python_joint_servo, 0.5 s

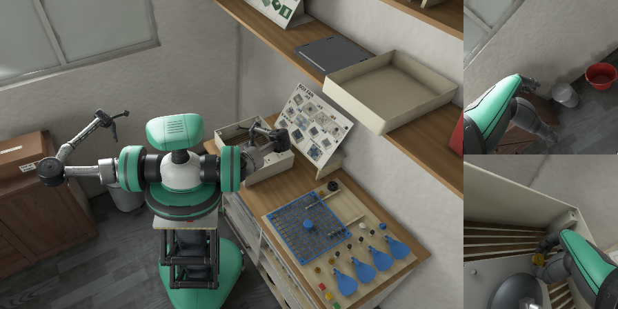R joints 88 51 -117 78 53 -34 65, 602 -334 810, 0 -1 -100, 99 -16 0, 24, tips 15 28 124, 24 67 125, 6 67 125, -10 40 66, -22 39 59. L joints 65 113 -49 136 77 -69 58, 365 405 1096, 0 0 -100, -91 -42 0, 96, tips 15 12 123, 21 -106 124, 4 -106 125, -13 -107 122, -28 -104 102. Torso joints 291. Base. Camera -839 -221 2271, 67 1 -74, 1 -100 -1
right.servo_j([1.544, 0.887, -2.042, 1.359, 0.923, -0.595, 1.137])
right.gripper.move(0.024)
right.move_thumb(0.015, 0.028, 0.124)
right.move_index(0.024, 0.067, 0.125)
right.move_middle(0.006, 0.067, 0.125)
right.move_ring(-0.010, 0.040, 0.066)
right.move_little(-0.022, 0.039, 0.059)
left.servo_j([1.134, 1.978, -0.854, 2.377, 1.342, -1.208, 1.007])
left.gripper.move(0.096)
left.move_thumb(0.015, 0.012, 0.123)
left.move_index(0.021, -0.106, 0.124)
left.move_middle(0.004, -0.106, 0.125)
left.move_ring(-0.013, -0.107, 0.122)
left.move_little(-0.028, -0.104, 0.102)
torso.move(0.291)
base.move(0.000, 0.000, 0.000)

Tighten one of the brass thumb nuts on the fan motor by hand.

right.servo_j([1.515, 0.848, -1.991, 1.365, 0.828, -0.788, 1.432])
right.gripper.move(0.003)
right.move_thumb(0.017, 0.051, 0.116)
right.move_index(0.022, 0.054, 0.122)
right.move_middle(0.005, 0.055, 0.121)
right.move_ring(-0.010, 0.040, 0.064)
right.move_little(-0.021, 0.039, 0.058)
left.servo_j([1.134, 1.979, -0.854, 2.376, 1.342, -1.208, 1.006])
